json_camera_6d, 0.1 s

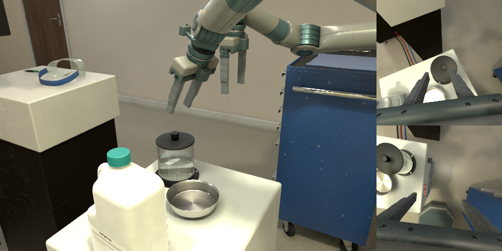R 156 -140 1093, 3 92 39, 51 -35 79, 128. L -26 -58 917, -31 68 67, 72 -29 63, 58. Camera 566, -3 -92 -39
{"right": {"position": [0.156, -0.140, 1.093], "rotation": [-0.858, -0.178, 0.483, 0.513, -0.346, 0.785], "gripper": 0.128}, "left": {"position": [-0.026, -0.058, 0.917], "rotation": [-0.624, -0.672, 0.400, 0.719, -0.293, 0.630], "gripper": 0.058}}

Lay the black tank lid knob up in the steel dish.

{"right": {"position": [0.156, -0.140, 1.093], "rotation": [-0.858, -0.178, 0.482, 0.514, -0.345, 0.786], "gripper": 0.128}, "left": {"position": [-0.042, -0.035, 0.970], "rotation": [-0.585, -0.721, 0.371, 0.738, -0.283, 0.613], "gripper": 0.058}}
